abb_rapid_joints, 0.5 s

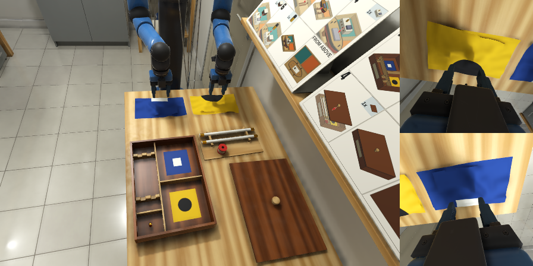R joints -10 4 95 0 -99 10, 459 -152 871, 1 0 -100, -1 -100 0, 55. L joints -13 7 92 -1 -98 9, 470 126 870, 1 1 -100, -7 -100 -1, 55. Torso joints 776. Base. Camera 1244 -258 1619, -56 25 -79, 24 96 13
T_ROB_R: MoveAbsJ [-9.9,4.0,95.2,-0.4,-98.8,10.3], vmax, fine, tool0;
T_ROB_R: g_MoveTo 55.0;
T_ROB_L: MoveAbsJ [-13.4,6.8,91.6,-0.8,-98.3,9.1], vmax, fine, tool0;
T_ROB_L: g_MoveTo 54.9;
Set_torso [775.6];
Set_base [0.0,0.0,0.0];

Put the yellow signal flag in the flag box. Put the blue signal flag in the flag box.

T_ROB_R: MoveAbsJ [-9.2,4.3,94.9,0.0,-99.1,11.2], vmax, fine, tool0;
T_ROB_R: g_MoveTo 57.1;
T_ROB_L: MoveAbsJ [-13.1,7.4,91.0,0.1,-98.7,10.7], vmax, fine, tool0;
T_ROB_L: g_MoveTo 57.9;
Set_base [0.0,0.1,0.0];
